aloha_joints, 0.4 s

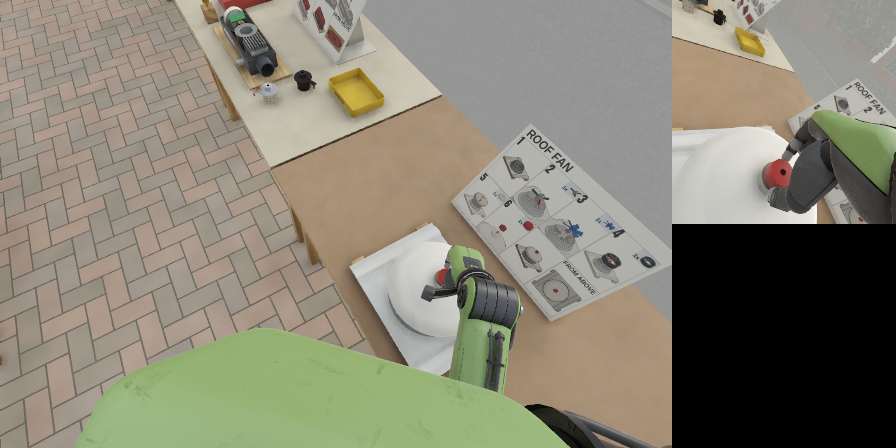R joints -16 0 121 -67 1, 388 -157 198, 0 0 -100, 100 -1 0, 23, tips 15 22 124, 15 75 125, 6 45 69, -10 41 62. Torso joints 923. Base. Camera 111 17 878, 44 12 -89, 26 -96 0
[-0.288, 0.009, 2.109, -1.178, 0.018, 0.24, 0.015, 0.022, 0.124, 0.015, 0.075, 0.125, 0.006, 0.045, 0.069, -0.010, 0.041, 0.062, 0.923, 0.000, 0.000, 0.000]

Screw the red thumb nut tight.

[-0.287, 0.009, 2.109, -1.179, 0.018, 0.06, -0.002, 0.034, 0.124, 0.033, 0.063, 0.124, 0.006, 0.045, 0.069, -0.010, 0.041, 0.062, 0.923, 0.000, 0.000, 0.000]
